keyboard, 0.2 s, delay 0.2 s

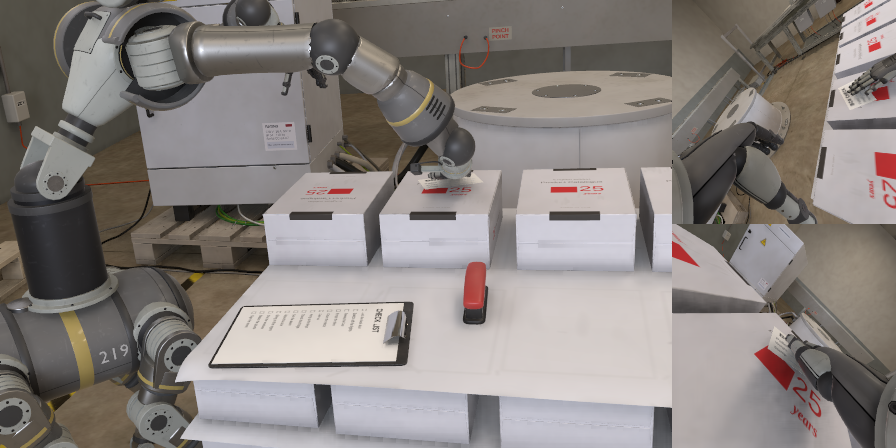R 189 531 1621, 2 97 22, 8 -22 97, 25, tips 46 87 62, 22 121 81, 4 129 86, -15 122 82, -33 101 74. L -97 294 1791, 0 100 0, -84 0 -54, 81, tips 13 10 103, 18 -89 104, 3 -89 105, -11 -90 102, -24 -88 86. Camera 1222, -3 33 94, 100 9 0

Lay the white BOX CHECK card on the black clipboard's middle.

R> f2
